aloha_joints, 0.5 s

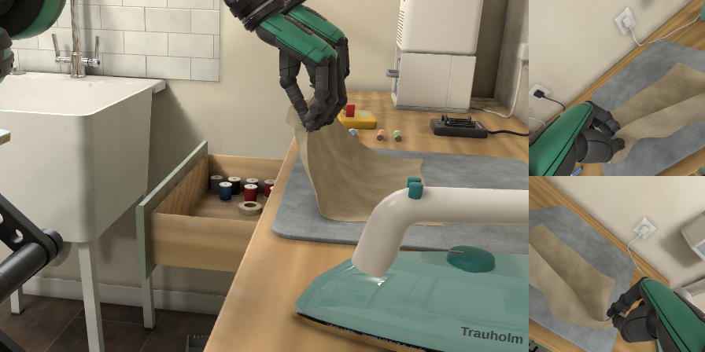R joints 106 18 -94 93 -119 79 -102, 555 38 309, 1 0 -100, 100 0 1, 0, tips 11 49 121, 23 55 127, 5 62 124, -13 55 123, -28 54 109. L joints -31 128 33 108 83 -44 54, 561 264 314, 1 0 -100, -100 0 -1, 0, tips 16 -47 124, 21 -61 124, 5 -57 125, -13 -55 122, -28 -57 110. Torso joints 242. Camera 607 -720 471, -13 94 -31, 99 15 3
[-0.548, 2.228, 0.571, 1.885, 1.451, -0.760, 0.944, 0.00, 0.016, -0.047, 0.124, 0.021, -0.061, 0.124, 0.005, -0.057, 0.125, -0.013, -0.055, 0.122, -0.028, -0.057, 0.110, 1.844, 0.315, -1.646, 1.615, -2.072, 1.379, -1.772, 0.00, 0.011, 0.049, 0.121, 0.023, 0.055, 0.127, 0.005, 0.062, 0.124, -0.013, 0.055, 0.123, -0.028, 0.054, 0.109, 0.242]

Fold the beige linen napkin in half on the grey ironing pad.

[-0.401, 2.154, 0.580, 1.921, 1.514, -0.849, 0.852, 0.00, 0.021, -0.084, 0.100, 0.020, -0.044, 0.117, 0.005, -0.044, 0.119, -0.013, -0.055, 0.122, -0.028, -0.058, 0.110, 1.930, 0.310, -1.589, 1.642, -2.026, 1.452, -1.776, 0.00, 0.020, 0.079, 0.102, 0.018, 0.026, 0.113, 0.005, 0.056, 0.121, -0.012, 0.052, 0.121, -0.028, 0.054, 0.109, 0.242]
